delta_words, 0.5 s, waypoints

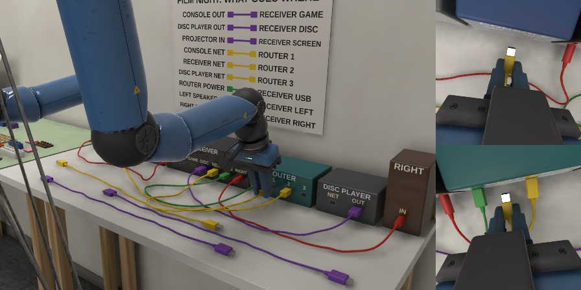R 106 387 923, 21 94 26, 79 0 -61, 15. L -246 371 1182, 21 94 28, 80 0 -60, 15. Base. Camera 426, 0 29 96, 100 0 0

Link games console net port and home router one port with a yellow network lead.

R right 0 close 15 L right 30 down 12 near 8 tipaway 0 close 15 B500500500
